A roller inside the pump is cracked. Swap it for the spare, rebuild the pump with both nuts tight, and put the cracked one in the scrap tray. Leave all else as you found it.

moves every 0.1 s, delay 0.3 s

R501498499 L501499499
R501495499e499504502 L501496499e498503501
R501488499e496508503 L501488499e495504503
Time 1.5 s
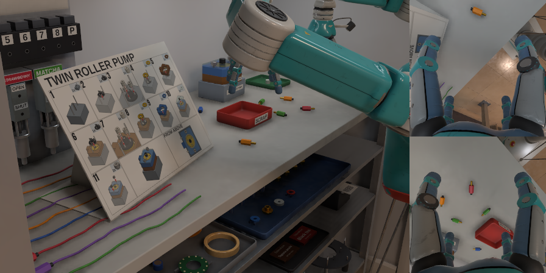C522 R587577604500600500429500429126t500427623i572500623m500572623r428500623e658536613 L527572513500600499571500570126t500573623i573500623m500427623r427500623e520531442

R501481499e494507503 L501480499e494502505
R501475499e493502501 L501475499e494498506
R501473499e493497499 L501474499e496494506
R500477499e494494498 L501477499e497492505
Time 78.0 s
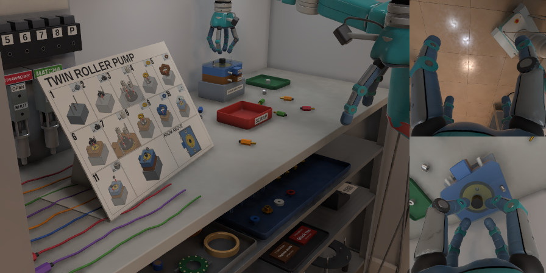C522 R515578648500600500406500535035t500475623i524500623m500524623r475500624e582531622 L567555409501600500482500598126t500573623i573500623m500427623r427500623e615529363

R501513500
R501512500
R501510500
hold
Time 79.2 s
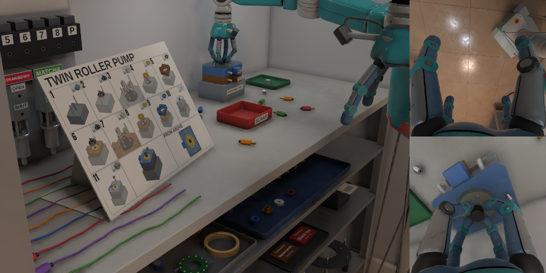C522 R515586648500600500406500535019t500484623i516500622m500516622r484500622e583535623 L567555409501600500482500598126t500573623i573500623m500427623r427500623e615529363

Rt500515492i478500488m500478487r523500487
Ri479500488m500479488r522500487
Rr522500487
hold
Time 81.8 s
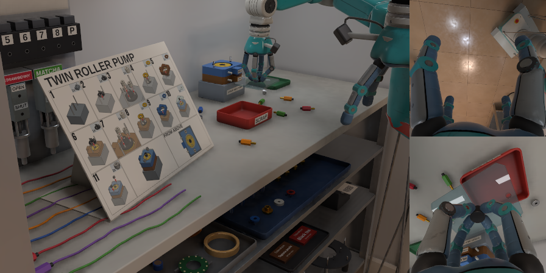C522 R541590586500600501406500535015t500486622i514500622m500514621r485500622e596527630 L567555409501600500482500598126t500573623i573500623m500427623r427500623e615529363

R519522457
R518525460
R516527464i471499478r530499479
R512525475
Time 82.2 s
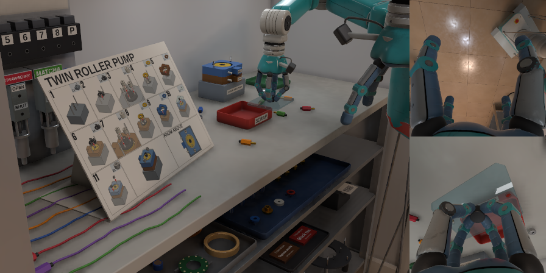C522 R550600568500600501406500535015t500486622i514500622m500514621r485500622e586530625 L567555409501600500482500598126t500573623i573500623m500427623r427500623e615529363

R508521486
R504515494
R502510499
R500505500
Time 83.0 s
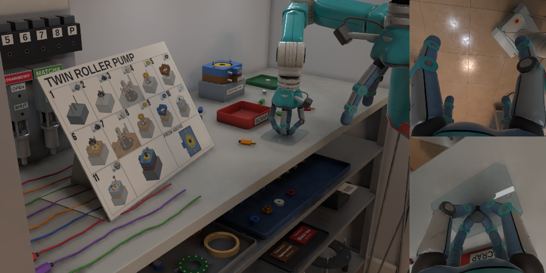C522 R556616553500600500406500535015t500486622i514500621m500514621r485500622e576539618 L567555409501600500482500598126t500573623i573500623m500427623r427500623e615529363

Rt500506497i491500496m500491496r509500496
Rt500499500i501500500m500501500r499500500
Rt500498500i502500500m500502500r498500500
R501500501t500497500i503500500m500503500r497500500
Rt500496500i503500500m500504500r496500500
Rt500493500i506500500m500506500r493500500
Rt500492501i506500501m500507501r492500501
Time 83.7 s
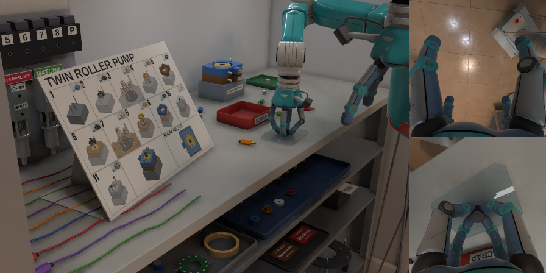C522 R556615553500600500406500535020t500483622i517500622m500517622r483500622e576539618 L567555409501600500482500598126t500573623i573500623m500427623r427500623e615529363

Rt500493501m500507501r492500501
Rt500494502i504500502m500507502r494500502
Ri504500501r495500501
Rt500504499i494500498m500494498r506500498
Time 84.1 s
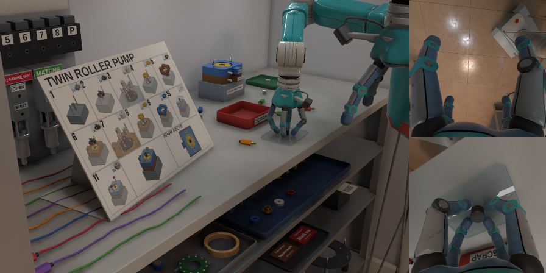C522 R556615553500600500406500535033t500476622i521500622m500522622r477500622e576539618 L567555409501600500482500598126t500573623i573500623m500427623r427500623e615529363

Rt500513495i483500492m500482492r518500492
Rt500520491i474500486m500473486r527500486
Rt500497502i508500503m500506503r495500503
Rt500491504i513500505m500512505r490500505
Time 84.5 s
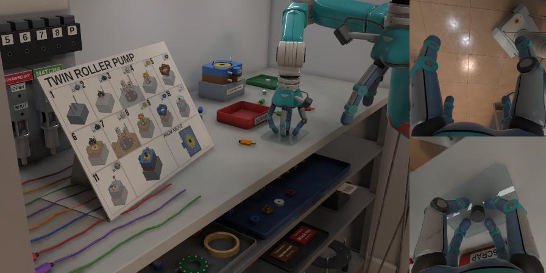C522 R556616553500600500406500535026t500479621i517500620m500519620r481500620e576539618 L567555409501600500482500598126t500573623i573500623m500427623r427500623e615529363

R500494500t500482504i522500505m500521505r481500505
R500489500t500475501i526500501m500524501r475500501
R500483500t500475499i527500499m500525499r474500499
R501477500t500476499i525500499m500525499r475500499e505485503
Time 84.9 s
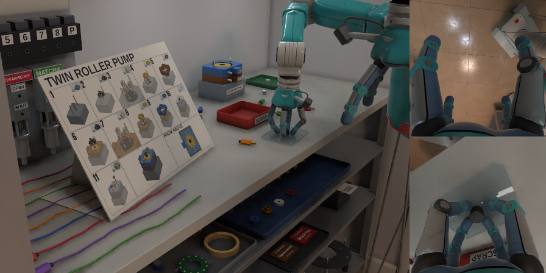C522 R556615553500600500406500535037t500475623i525500623m500525623r475500623e576538618 L567555409501600500482500598126t500573623i573500623m500427623r427500623e615529363

R499476505t500477500i524500500m500525500r475500500
R496477512500501500500t500479501i524500500m500525500r475500500
R492479520500502500500
R489479527500502500500t500492499r492500499
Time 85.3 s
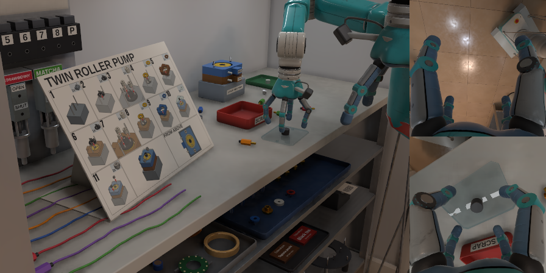C522 R555607554500600500406500535099t500443623i556500624m500555624r444500624e578533619 L567555409501600500482500598126t500573623i573500623m500427623r427500623e615529363

R488480531500502500500
R487481532500503500500
R487483534500503500500t500499500
R487484534500503500500
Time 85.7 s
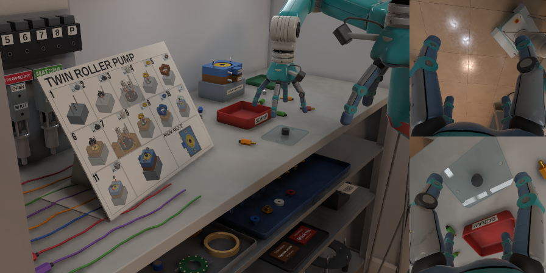C522 R551598565500600500407500538126t500428623i573500623m500572623r428500623e587529625 L567555409501600500482500598126t500573623i573500623m500427623r427500623e615529363

R487485535500503500500
R486485535501503500500
R486486535501503500500
R487487534500502500500
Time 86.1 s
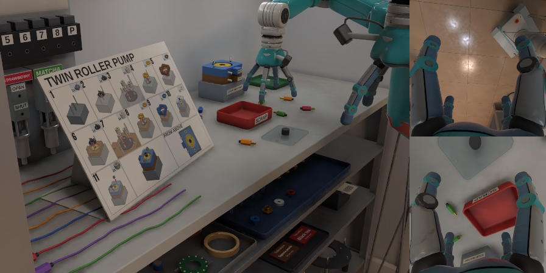C522 R545591580500600499409500542126t500427623i573500623m500573623r428500623e596527630 L567555409501600500482500598126t500573623i573500623m500427623r427500623e615529363

R487488535500502500500
R486488535501503500500
R486488535501503501500
R486488535500503501500
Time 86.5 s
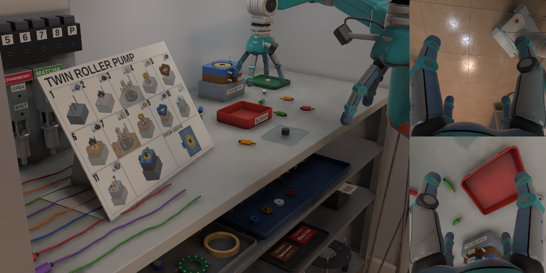C522 R539586595501600500411501545126t500427623i573500623m500573623r428500623e600526632 L567555409501600500482500598126t500573623i573500623m500427623r427500623e615529363

R486489535500503500500
R486490535500503500500
R486491535501503500500
R487491536501503500500e492498496
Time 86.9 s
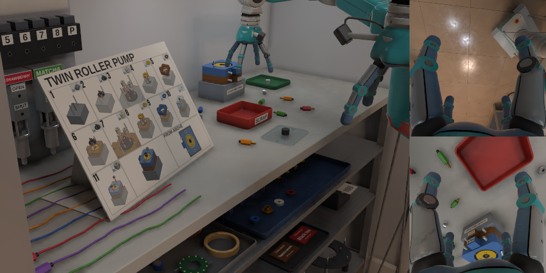C522 R532581610500600500413500549126t500427623i573500623m500573623r428500623e601526632 L567555409501600500482500598126t500573623i573500623m500427623r427500623e615529363

R487492536500503500500
R486492535500503501500
R486494536501503500500
R486496536501503500500
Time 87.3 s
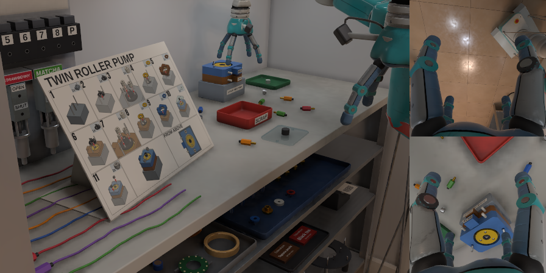C522 R526578626500600499415501553126t500427623i573500623m500573623r428500623e597526630 L567555409501600500482500598126t500573623i573500623m500427623r427500623e615529363

R488499532
R489502528501502501500
R492507520
R497513510500501500500
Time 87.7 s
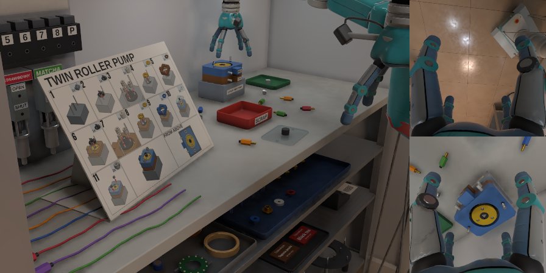C522 R520577641501600499417501556126t500427623i573500623m500573623r428500623e590528627 L567555409501600500482500598126t500573623i573500623m500427623r427500623e615529363

R500515504
R501513501
R501509500
hold
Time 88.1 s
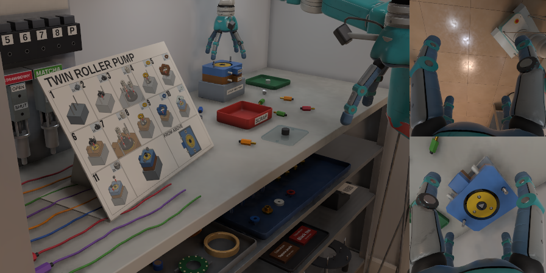C522 R517582647500600500418501558126t500427623i573500623m500573623r428500623e586532625 L567555409501600500482500598126t500573623i573500623m500427623r427500623e615529363

R501500500
hold
hold
R500500500
